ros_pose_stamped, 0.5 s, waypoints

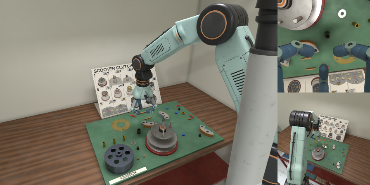R 474 143 153, -1 0 -100, 65 76 0, 36, tips 0 -26 132, 22 13 132, -23 13 133. Base. Camera -172 471 654, 79 -38 -48, -42 -91 1
pose: {position: {x: 0.4745, y: 0.1429, z: 0.1527}, orientation: {x: -0.346, y: -0.938, z: 0.001, w: 0.004}}
gripper: {position: 0.0355}
thumb: {thumb_x: 0.0000, thumb_y: -0.0256, thumb_z: 0.1321}
index: {index_x: 0.0221, index_y: 0.0128, index_z: 0.1324}
middle: {middle_x: -0.0227, middle_y: 0.0130, middle_z: 0.1327}
base: {forward: 0.0000, left: 0.0000, turn_left: 0.000}

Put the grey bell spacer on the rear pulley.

pose: {position: {x: 0.4883, y: 0.1524, z: 0.1188}, orientation: {x: -0.346, y: -0.938, z: -0.002, w: 0.000}}
gripper: {position: 0.0357}
thumb: {thumb_x: 0.0000, thumb_y: -0.0261, thumb_z: 0.1322}
index: {index_x: 0.0222, index_y: 0.0130, index_z: 0.1323}
middle: {middle_x: -0.0228, middle_y: 0.0131, middle_z: 0.1326}
base: {forward: -0.0001, left: 0.0000, turn_left: 0.000}
